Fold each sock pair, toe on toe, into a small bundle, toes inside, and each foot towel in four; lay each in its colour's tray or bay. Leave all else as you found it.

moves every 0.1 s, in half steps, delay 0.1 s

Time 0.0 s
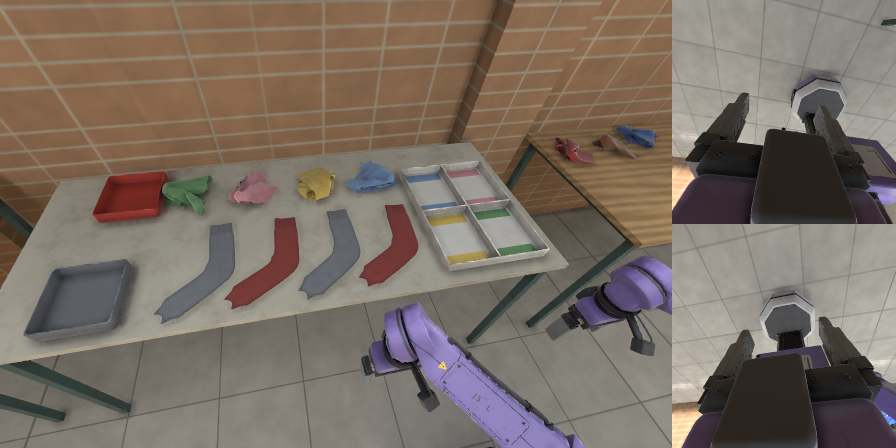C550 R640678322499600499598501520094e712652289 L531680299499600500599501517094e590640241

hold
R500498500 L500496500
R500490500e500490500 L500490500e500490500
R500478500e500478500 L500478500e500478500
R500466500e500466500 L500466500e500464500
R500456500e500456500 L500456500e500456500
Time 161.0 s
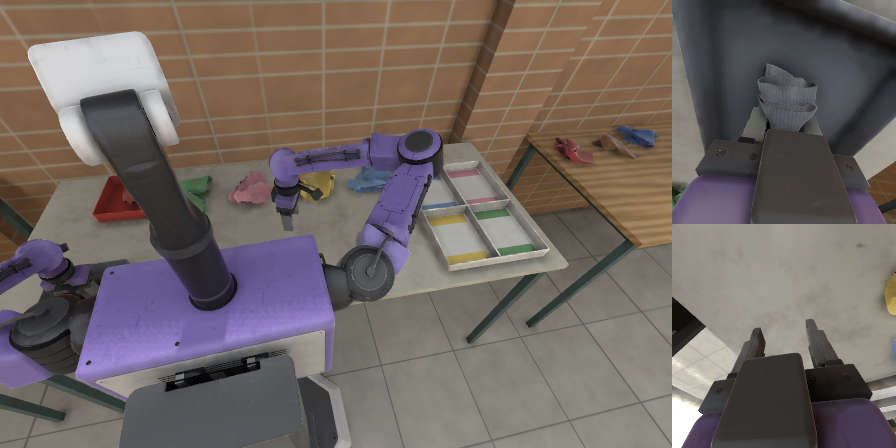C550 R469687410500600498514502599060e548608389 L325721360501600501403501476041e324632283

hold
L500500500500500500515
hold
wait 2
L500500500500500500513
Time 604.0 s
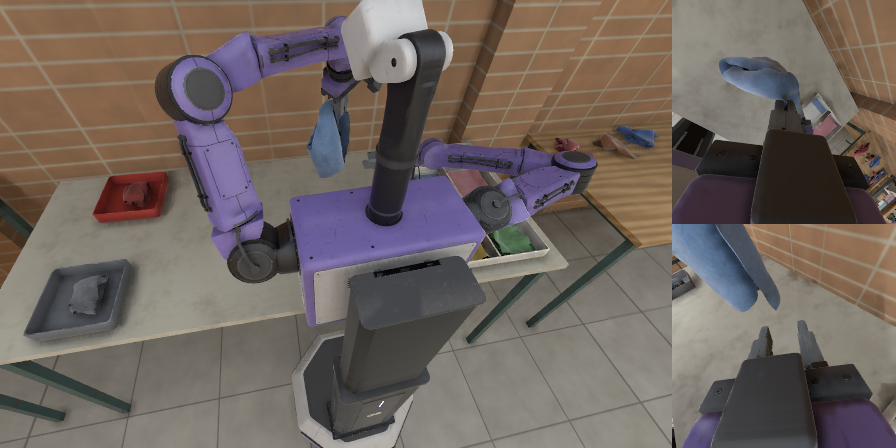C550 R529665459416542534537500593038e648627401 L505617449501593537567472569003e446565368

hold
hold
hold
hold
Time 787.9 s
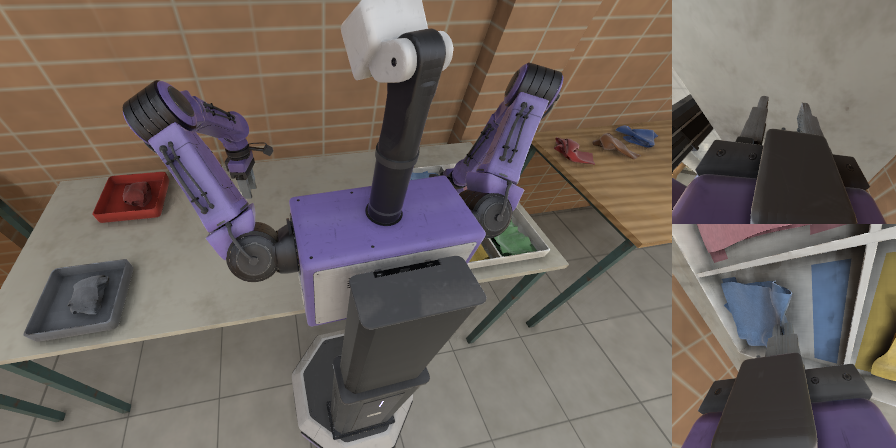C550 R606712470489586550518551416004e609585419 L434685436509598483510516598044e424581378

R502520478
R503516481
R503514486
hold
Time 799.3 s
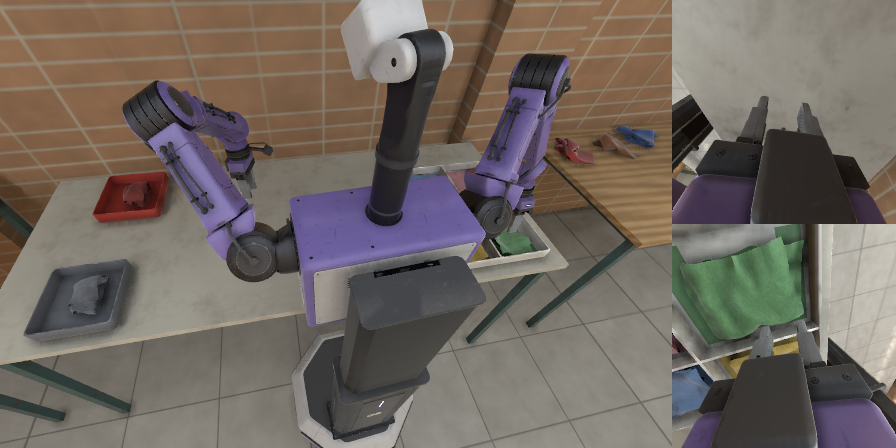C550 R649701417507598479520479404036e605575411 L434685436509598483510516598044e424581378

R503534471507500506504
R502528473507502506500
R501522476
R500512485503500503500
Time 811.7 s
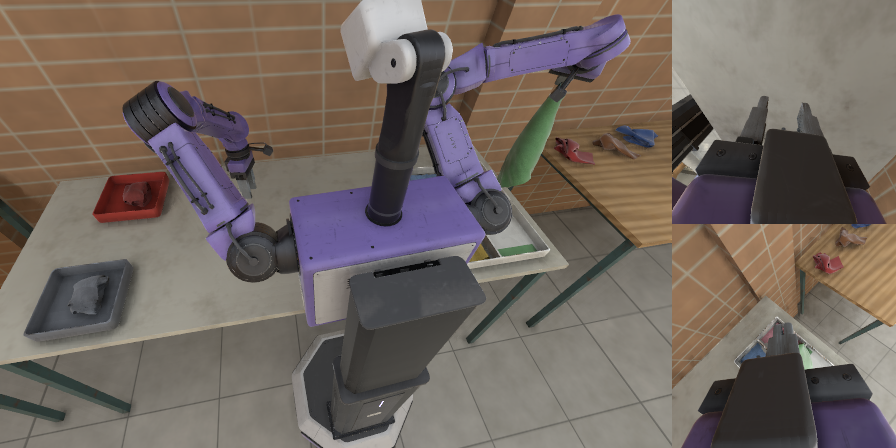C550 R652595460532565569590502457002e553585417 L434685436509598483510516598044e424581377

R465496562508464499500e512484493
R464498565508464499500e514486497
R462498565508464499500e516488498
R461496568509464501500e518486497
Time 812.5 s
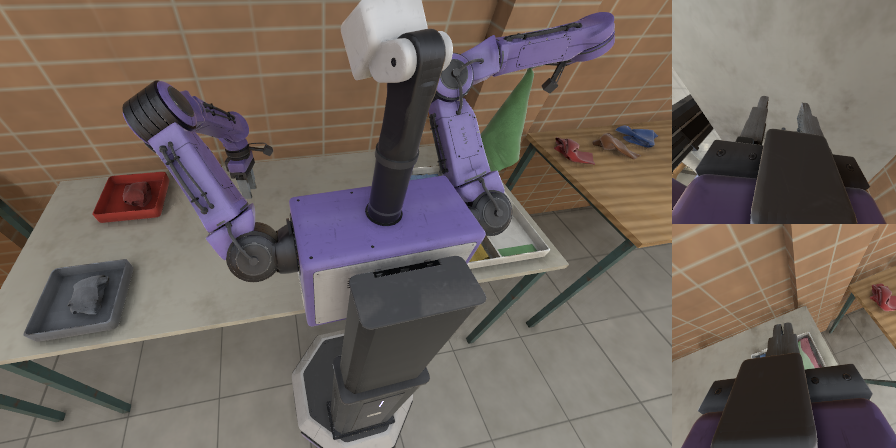C550 R639594483499558582600502499002e559580416 L434685436509598483510516598044e424581378

R467498557509464501500e536490504
R472496553509464501500
R475496545510464498500
R478498537510466498500
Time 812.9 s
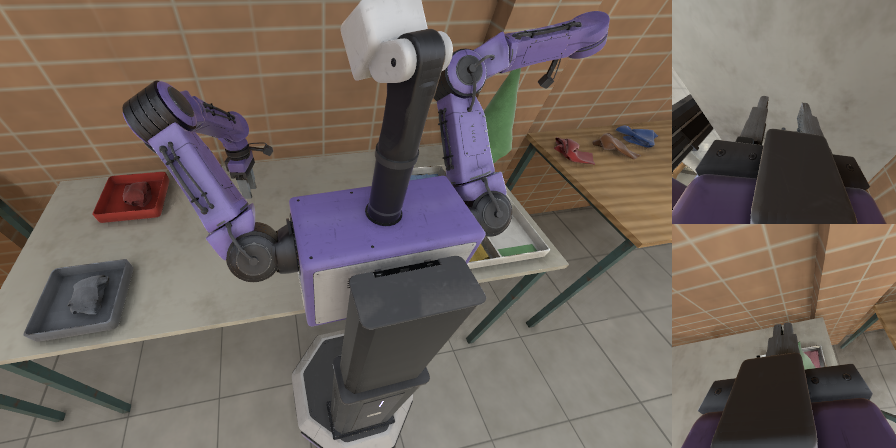C550 R634594493482554582598502521002e565578416 L434685436509598484510516598044e424581378

R484498524508474499500
hold
hold
R499498498500498500500
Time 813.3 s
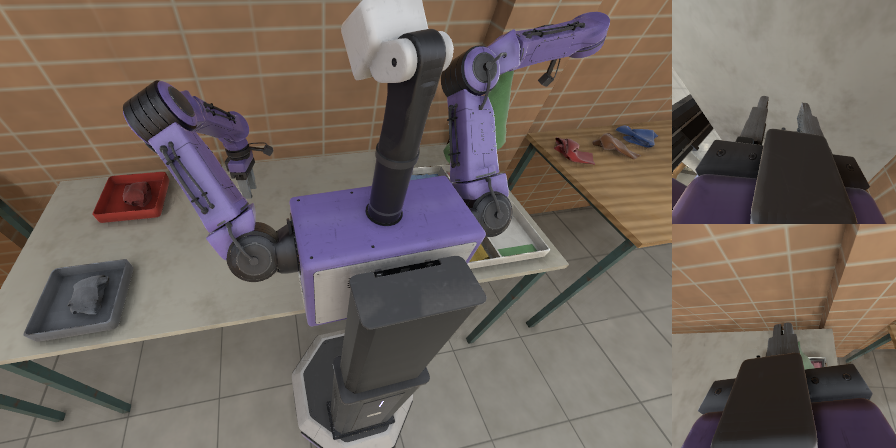C550 R631594497470550581594500534002e571577416 L434685436509598483510516598044e424581378

hold
hold
hold
hold
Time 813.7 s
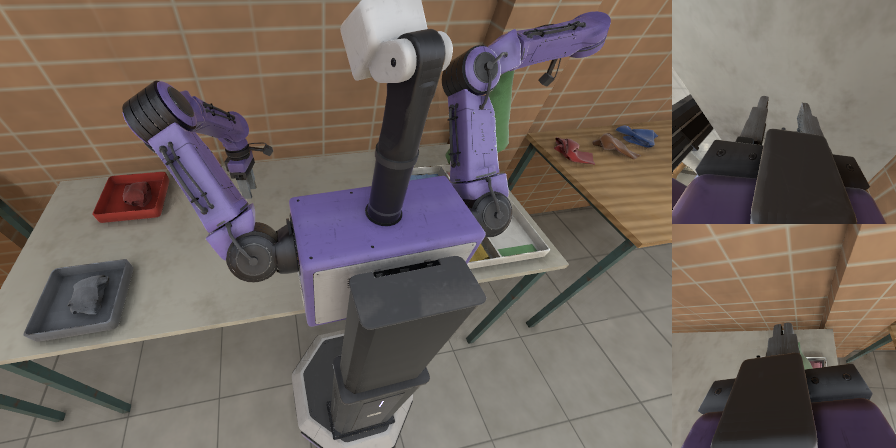C550 R631594497470551581594500535002e571576416 L434685436509598483510516598044e424581378

hold
hold
hold
hold
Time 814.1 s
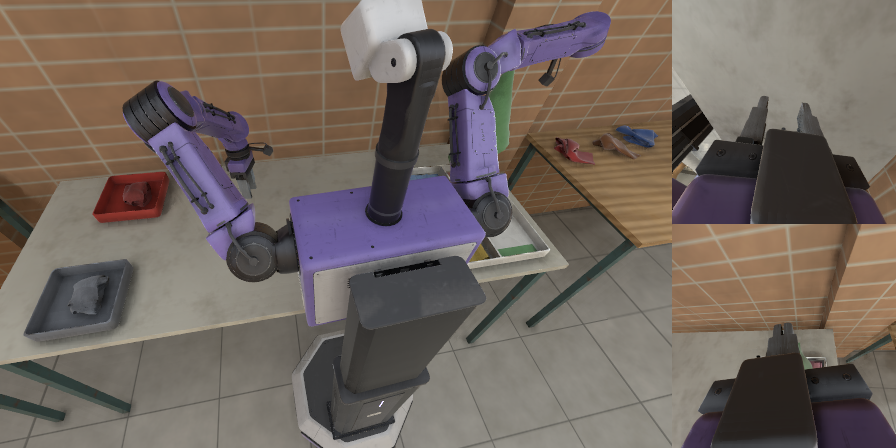C550 R631594497470551581594500535002e571576416 L434685436509598483510516598044e424581378

hold
hold
hold
R477500503501488502500
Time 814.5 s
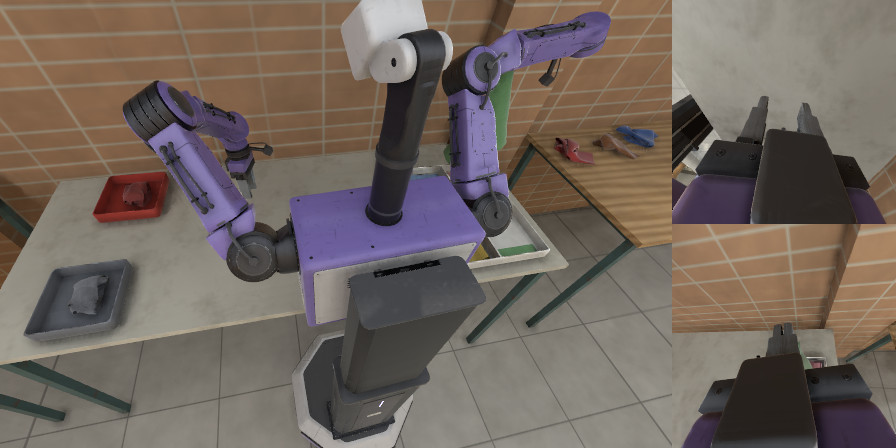C550 R631594497470551581594500535002e571576416 L434685436509598483510516598044e424581378

R457500507503478503500
R437502511504470505500e503492492
R427506511504468505500e500496494
R418506510502466506500e495496493
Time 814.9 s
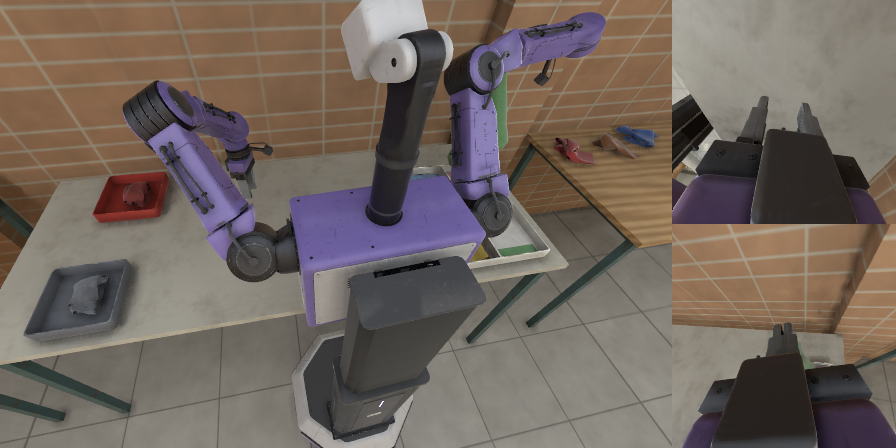C550 R624594499459549577589501546002e572575415 L434685436509598484510516598044e424581378

R411504510504466505500e496488484
R406502508504468505500e495482478
R401502506505468507500e491484478
R399500507505468507500e489492485
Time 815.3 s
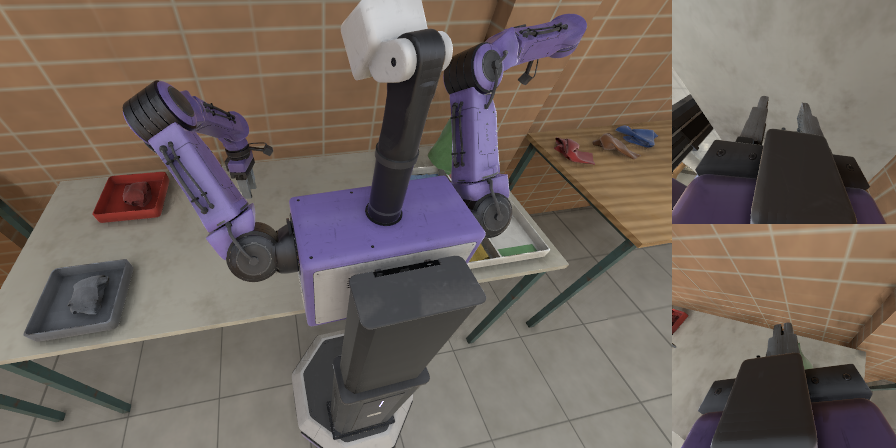C550 R608595501444545569578502562002e571574413 L434685436509598483510516598044e424581378

R399502511504466505500
R398504514504466505500e499494492
R398506514502468506500e501494493
R399504511504468505500e498498496
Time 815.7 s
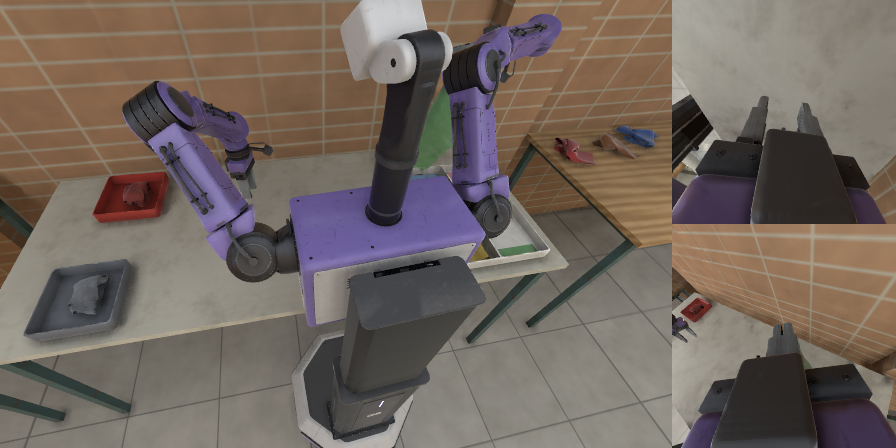C550 R590596503429542557564503577002e569573411 L434685436509598483510516598044e424581378

R399504511504468505500e495504504
R401504512504468505500e498508512
R405504515504468505500e501512517
R408504514505468507500e508512518
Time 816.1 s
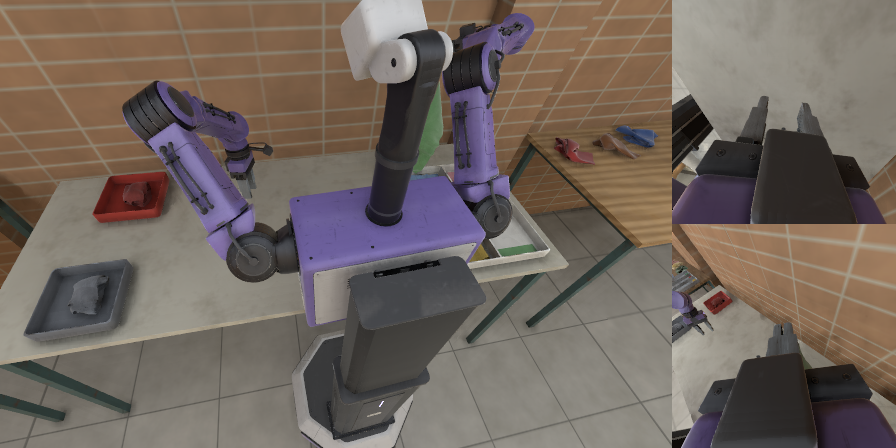C550 R572596505419539543548502588002e568573411 L434685436509598484510516598044e424581378

R412504512505468507500e516510517
R418502510505468507500
R428500510504468505500
R438498508504468505500
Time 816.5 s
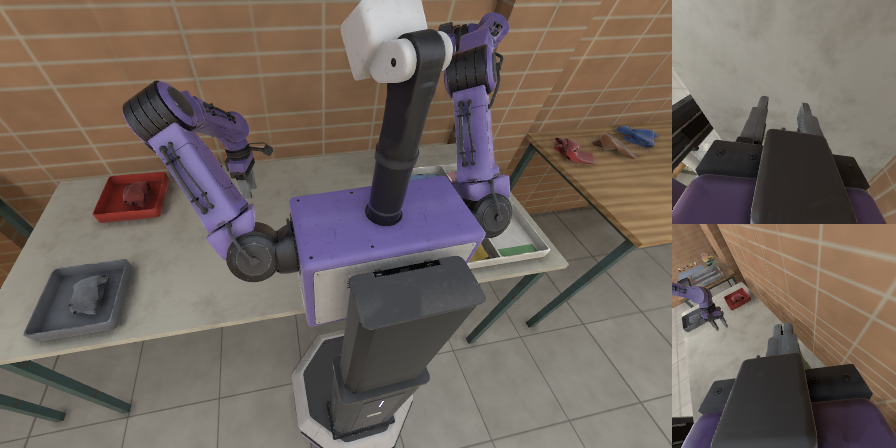C550 R557597507410535528530502595002e570575414 L434685436509598484510516598044e424581378

R448500506504470505500
R467500505504478505500
R486500502
R497498499
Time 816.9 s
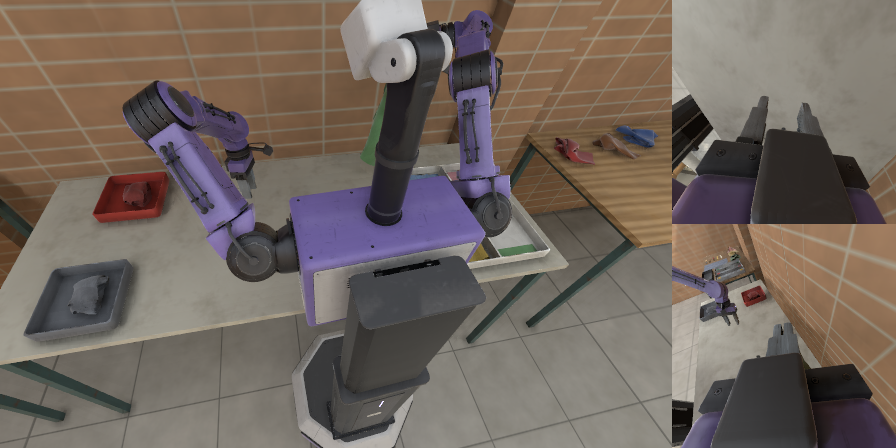C550 R549597509406532513514500599002e575579420 L434685436509598483510516598044e424581377

hold
hold
hold
hold
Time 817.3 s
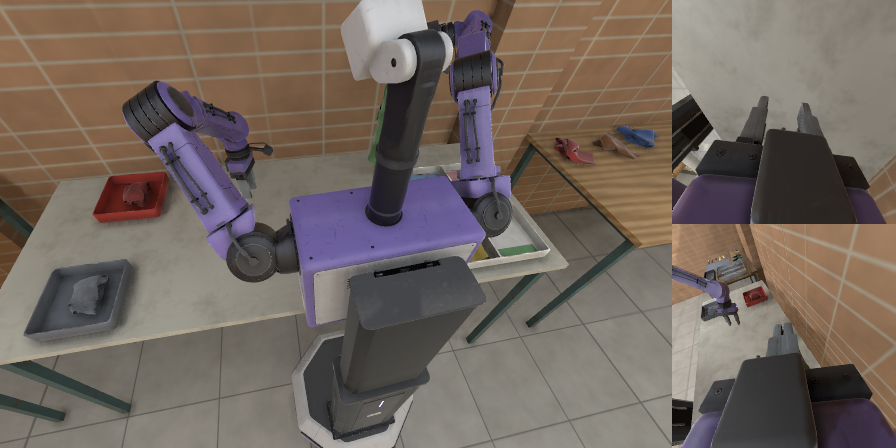C550 R549597508406532513513499599002e575579420 L434685436509598484510516598044e424581378

hold
R497504497499498498500
R486514493499496498500
R471528488498492496500e493498499
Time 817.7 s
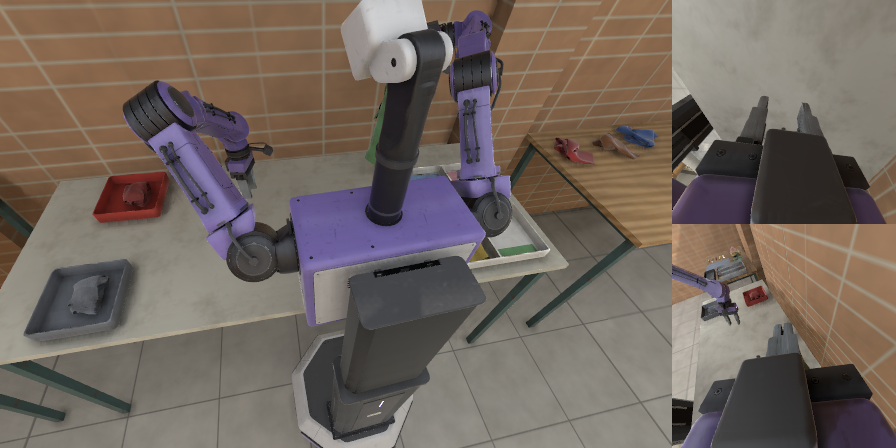C550 R548597508406532512513500599002e575579420 L434685436509598483510516598044e424581378

R457542479500486494500e494496496
R441550468499480492500e494494492
R427554454500476489500e495490487
R412552439499470487500e495484483
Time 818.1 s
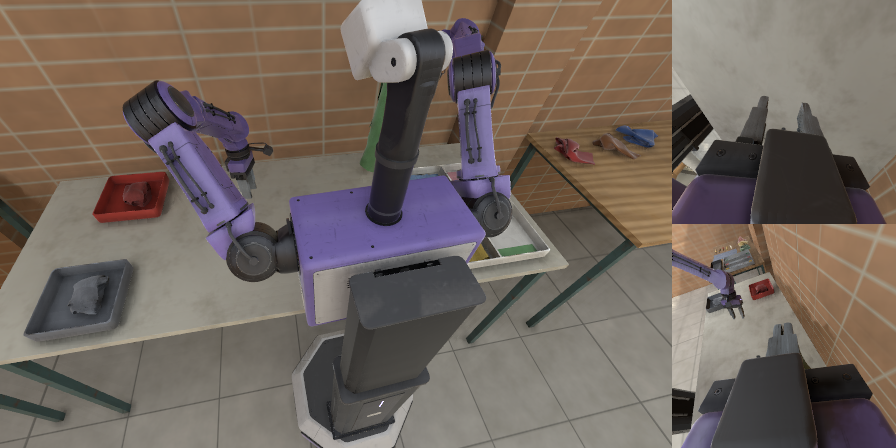C550 R538606503407536502502500600002e573578419 L434685436509598483510516598044e424581378

R402544424500466485500e498480479
R396534409500460485500e503478477
R395522396502458484500e511478474
R401508385505454485500e522476474
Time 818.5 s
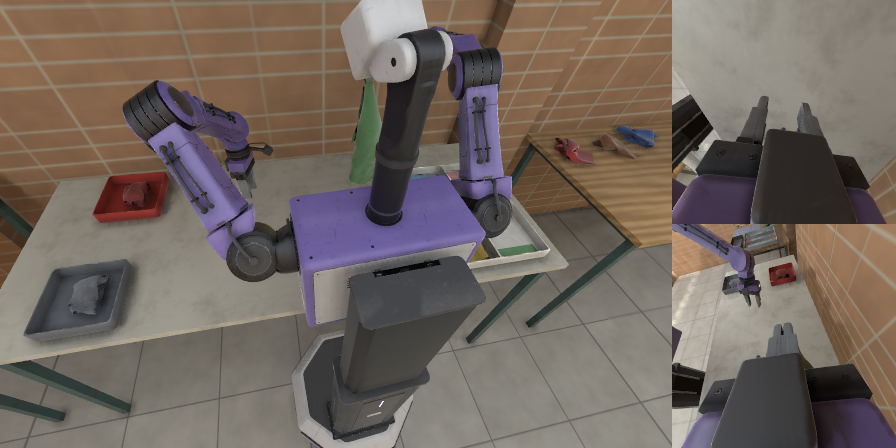C550 R520613489412544482480501598002e574575415 L434685436509598483510516598044e424581378

R410498377505452485500e532478478
R427492370505450485500e545484484
R446490369505450487500e557492492
R466488371507450486500e569500500
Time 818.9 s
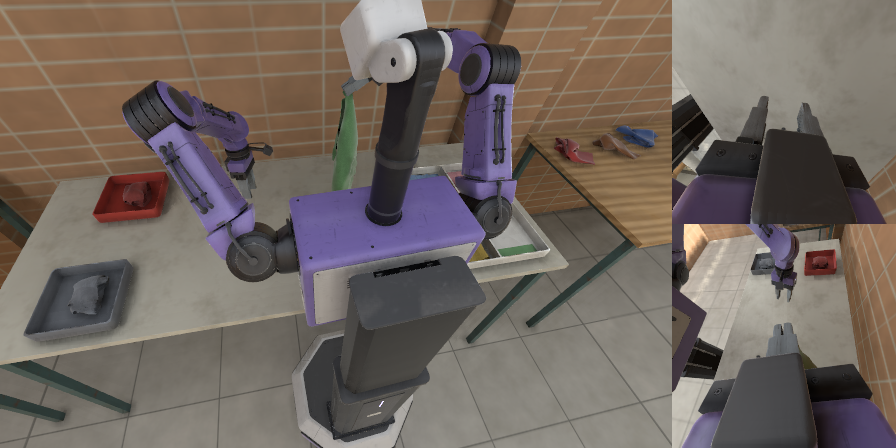C550 R507613469423551462456501590002e578572412 L434685436509598483510516598044e424581378

R486488381508452488500e576512512
R503486393508456488500e580524521
R517486409507462491500e579536528
R525484423508468492500e574544532
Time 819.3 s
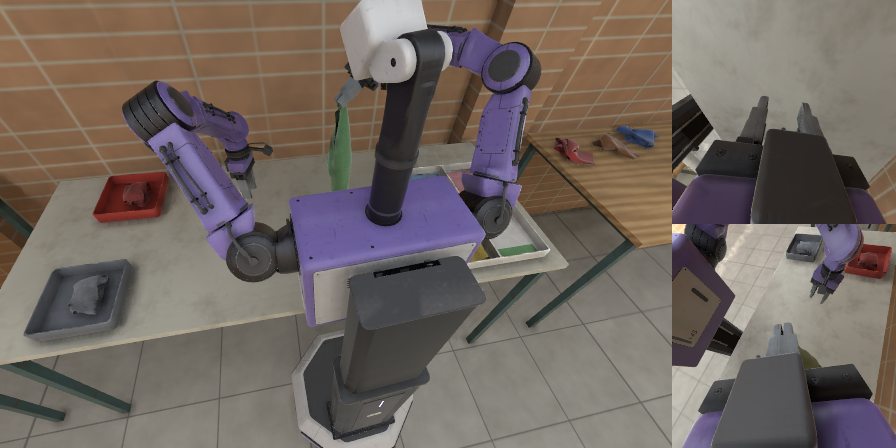C550 R504611448440559446433501574002e590573413 L434685436509598483510516598044e424581378

R531482438508472492500e565548532
R533480450508478492500e554548532
R534480462508482492500e544548529
R534480471506486493500e537544526
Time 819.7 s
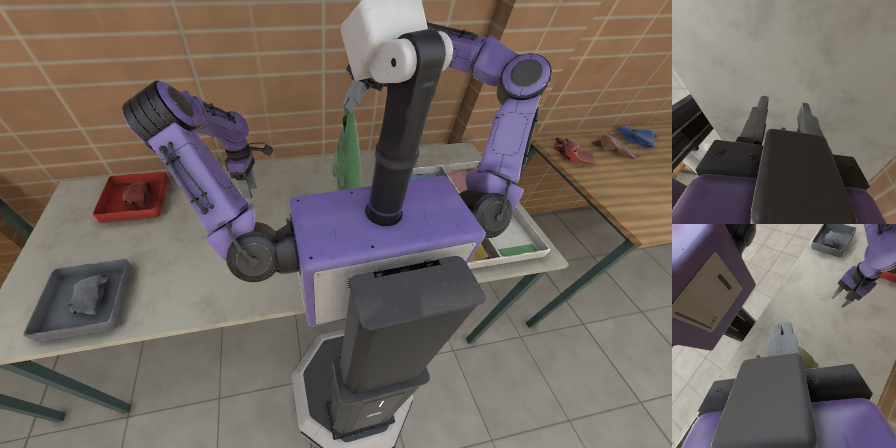C550 R509608437452564440422500563002e602580418 L434685436509598484510516598044e424581378

R530480479505490496500e528538521
R526480485505494496500e522532517
R522482491e516526513
R519484494503498497500e512518508
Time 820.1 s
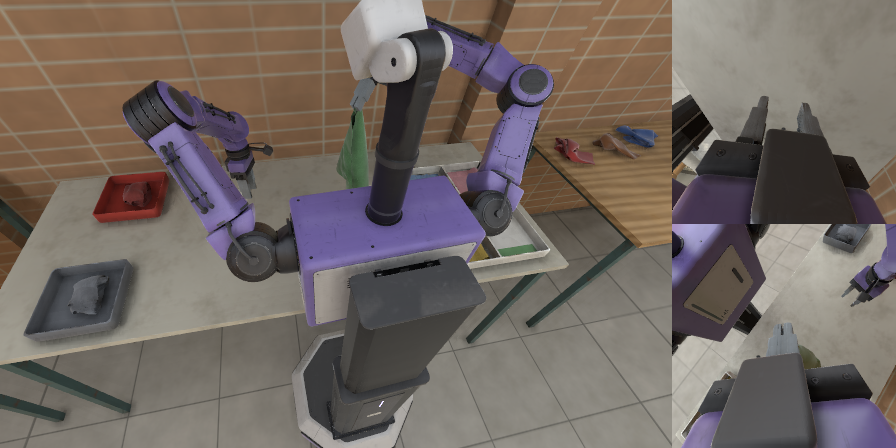C550 R514605434457568440419500559002e607587422 L434685436509598483510516598044e424581378

R514490497e507512506
hold
hold
hold
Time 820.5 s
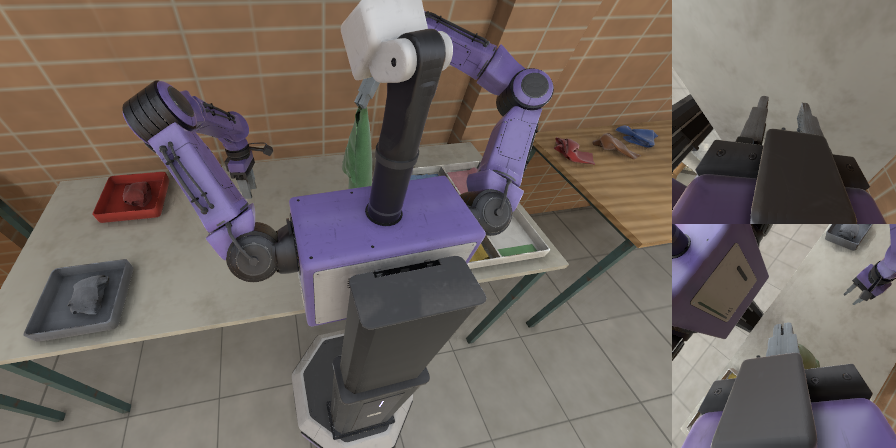C550 R517603433458569441419501558002e609590423 L434685436509598484510516598044e424581378

hold
hold
hold
hold
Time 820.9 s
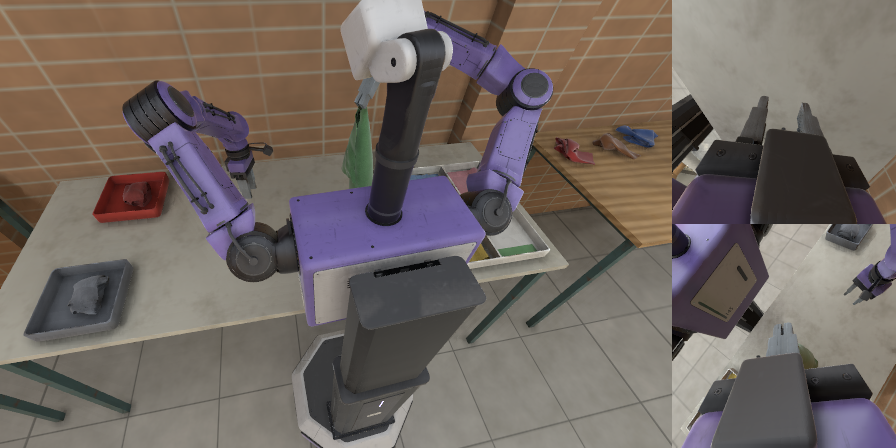C550 R516603433458569440419501558002e609590423 L434685436509598483510516598044e424581378

hold
hold
hold
hold
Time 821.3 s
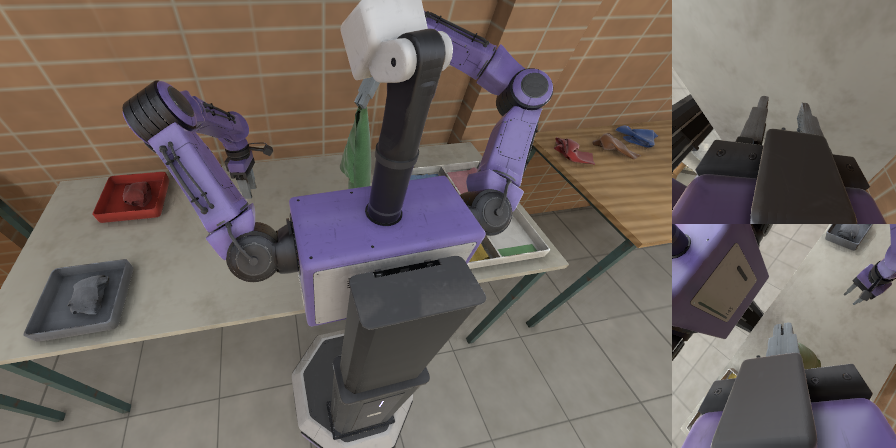C550 R516603433458569440419501558002e609590423 L434685436509598483510516598044e424581378

L508496499501500487500
L519492499500500474500
L526486500501498465500
L529484501499498461500
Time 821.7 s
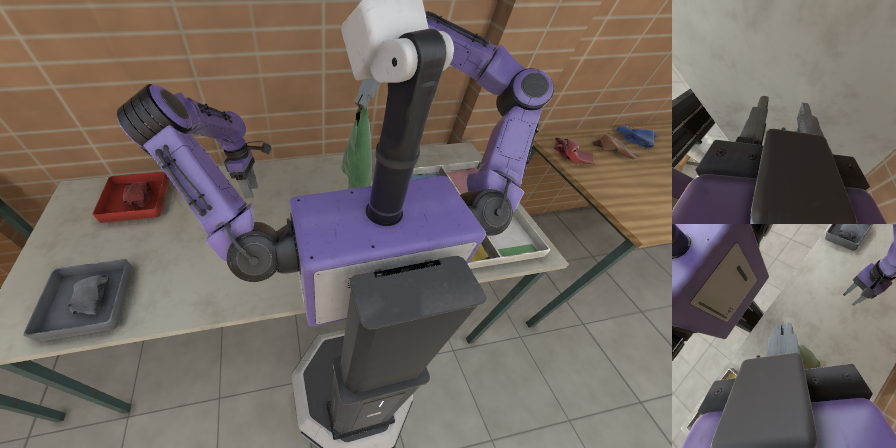C550 R517603433458568440419501558002e609590423 L436684436518597484511514598044e422582376

L531480502501498461500
L536478503501498461500
L540478503499498461500
L542478502499498461500
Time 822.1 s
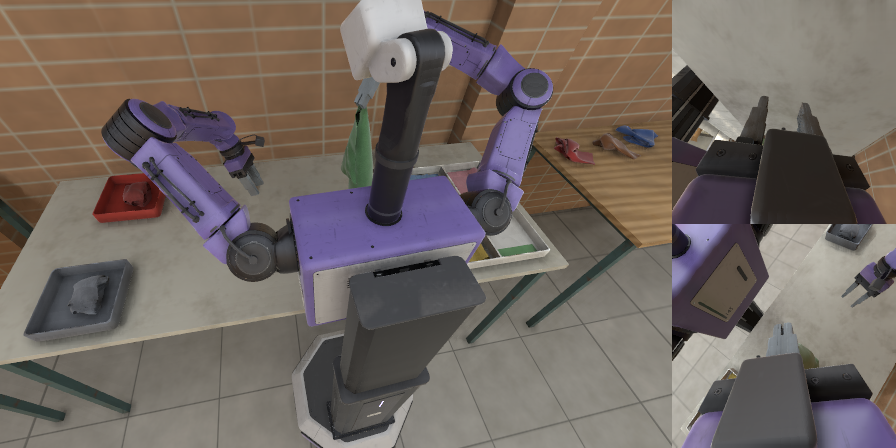C550 R516603433458569441419501558002e609590423 L442680437540590485513511599044e414587373

L544478501499498461500e466538490
L543478500501498461500
L544478497501498461500
L543478495500498459500
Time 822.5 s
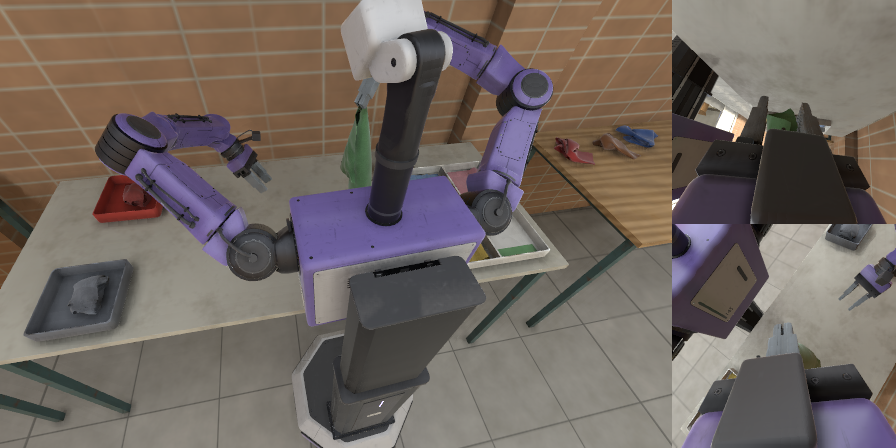C550 R516603433458569441419501558002e609590423 L450676437560579485514508599044e409593372

L543478495499500460500
L542478498499500461500
L543478500499498461500
L541476500501498461500
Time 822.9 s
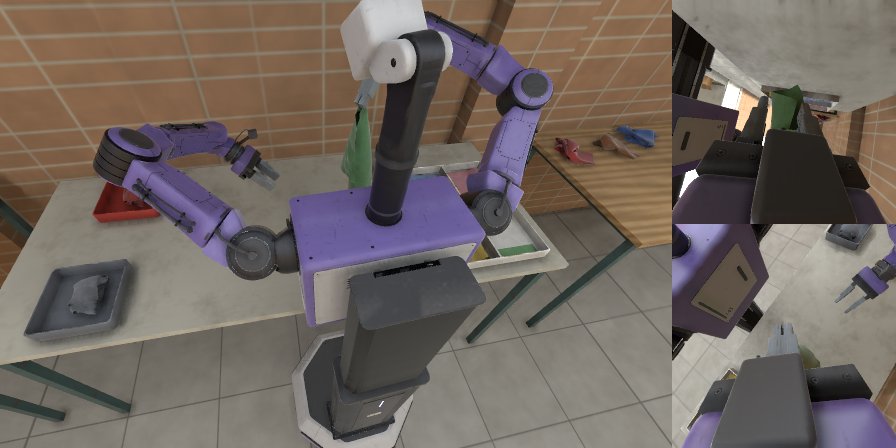C550 R516603433458569441419501558002e609590423 L457673436577562485515505599044e404599371

L537476500501498461500
L532478500501498461500
L530482499499498461500
L528484499499498460500
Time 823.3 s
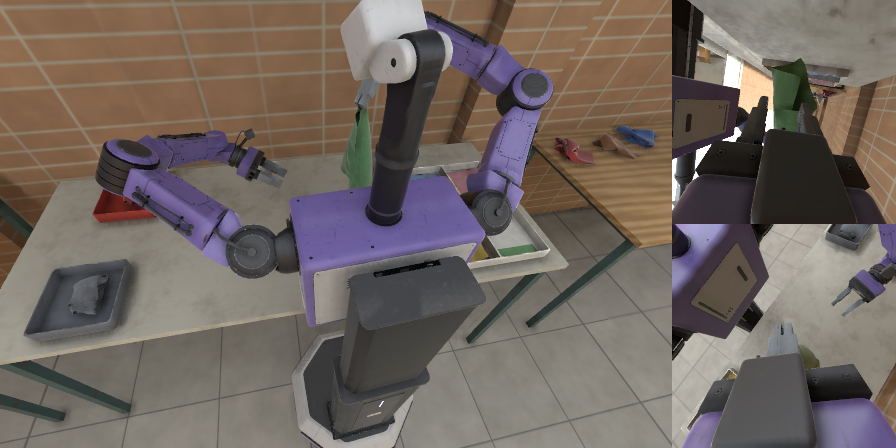C550 R516603433458569441419501558002e609590423 L464669436589543486515500599044e401605371

L524488501499498460500
L518490501500498463500
L512494502500498474500
hold
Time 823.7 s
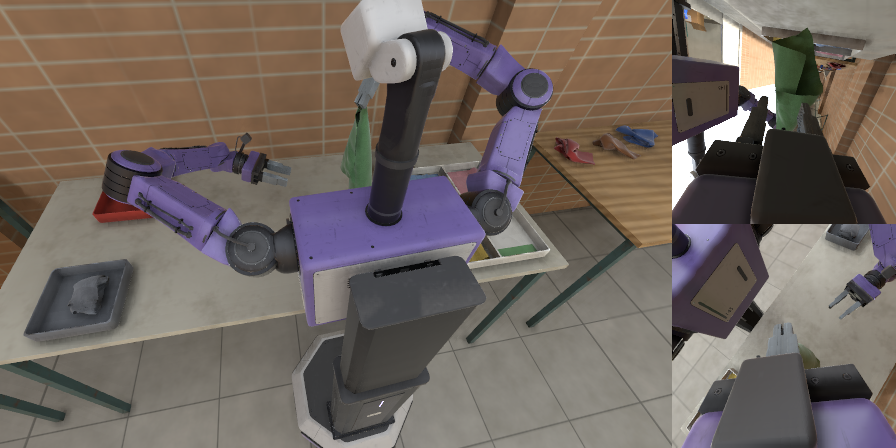C550 R516603433458569441419501558002e609590423 L468666437597521487514498599044e400612372

hold
hold
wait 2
L502500499
hold
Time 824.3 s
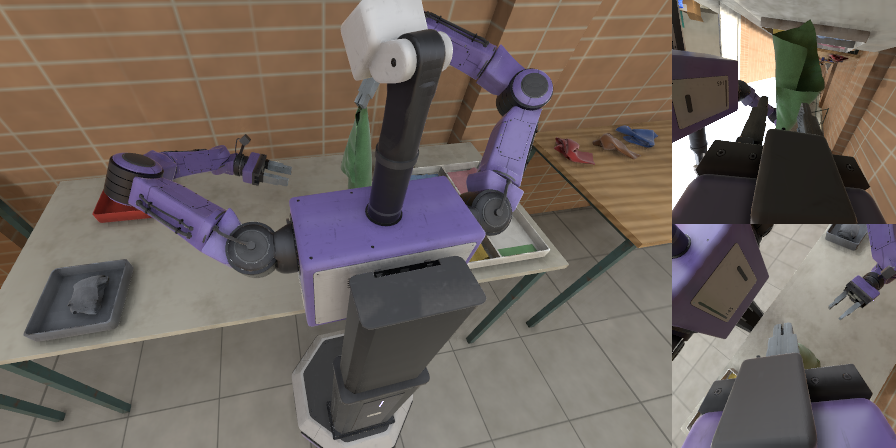C550 R516603433458569440419501558002e609590423 L468666437598518488513497599044e399614372

hold
hold
hold
hold
R498500496503492503500 L502504504500506500500
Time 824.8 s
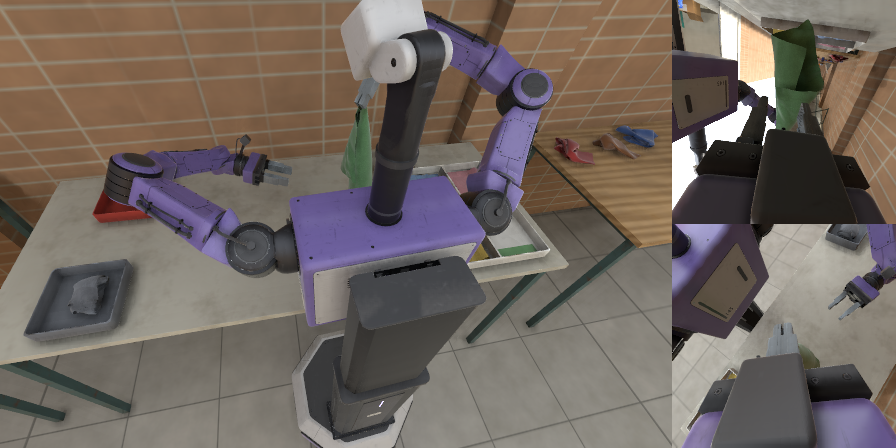C550 R516603433458569440419501558002e609590423 L469666437598518488513497599044e399614372

R497500493507484506500 L506510508500514500503
R495500489509478507500 L507514512500518500500
R495502489509476507500 L509516516500520500497
R494502485509474507500 L506518515500518500500
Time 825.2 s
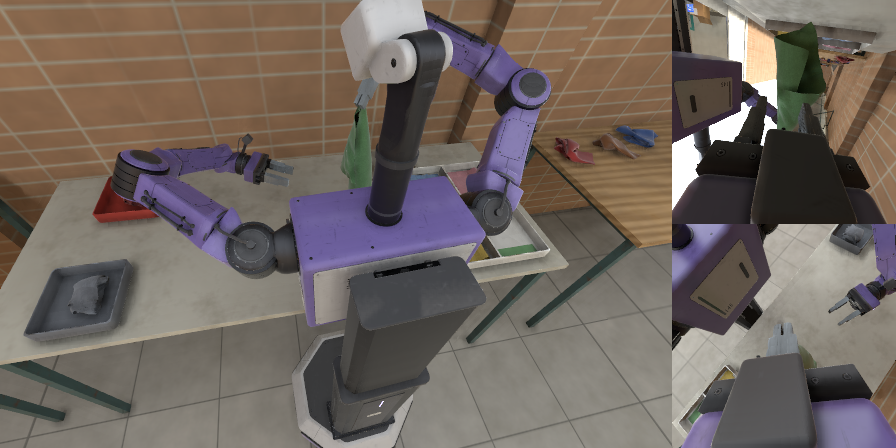C550 R516603432461569440415497552002e608590424 L469667438597518481519497598047e402615377

R493502483509474507500 L506518515500518500500
R492500482509476507500 L506520515500518500500
R491500482509476507500 L507520517500520500500
R491500482509476507500 L509522516500520500500
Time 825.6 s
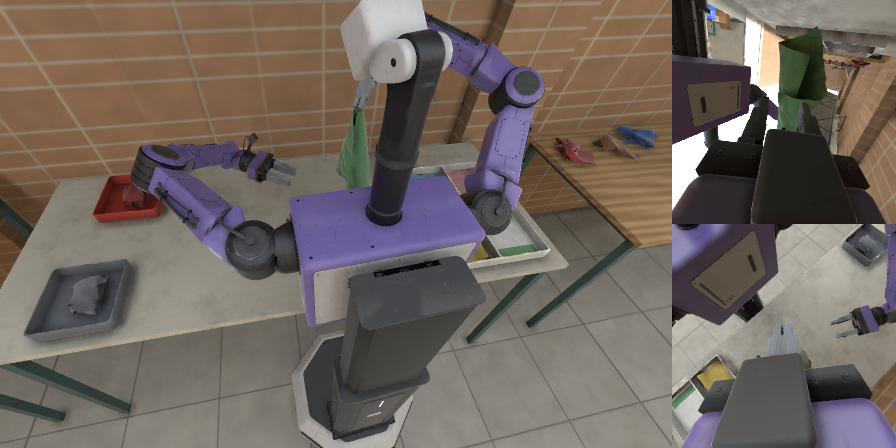C550 R515603429467571438408490538002e605590425 L470671440594518471530497595042e407618385

R493500483508476508500 L511522515500518500503
R492500482508476508500 L512520513500518500500
R492500482509476507500 L512516508500518500497
R492500482509474507500 L513514505500516500500
